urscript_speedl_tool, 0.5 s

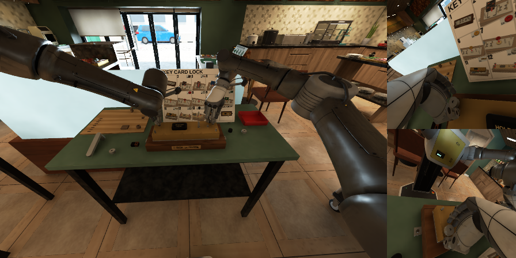R 100 346 522, -1 100 1, -62 0 -78, 33, tips 15 26 134, 25 75 136, 7 75 135, -11 43 71. L -174 347 509, 1 100 0, 61 -1 -79, 33, tips 15 -26 135, 26 -75 136, 7 -75 136, -11 -43 71. Base. Camera 444, 0 62 79, 100 0 0

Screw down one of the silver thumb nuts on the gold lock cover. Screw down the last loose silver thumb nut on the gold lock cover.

speedl(in_tool([-0.001, 0.001, 0.002, 0.00, 0.00, -0.09]), a=5) # right
rq_move(173) # right
set_thumb([0.000, 0.000, 0.000]) # right
set_index([0.000, 0.000, 0.000]) # right
set_middle([0.000, 0.000, 0.000]) # right
set_ring([0.000, 0.000, 0.000]) # right
speedl(in_tool([-0.001, 0.001, 0.001, -0.01, 0.00, -0.10]), a=5) # left
rq_move(173) # left
set_thumb([0.000, 0.000, 0.000]) # left
set_index([0.000, 0.000, 0.000]) # left
set_middle([0.000, 0.000, 0.000]) # left
set_ring([0.000, 0.000, 0.000]) # left
set_base([0.000, 0.000, 0.000])
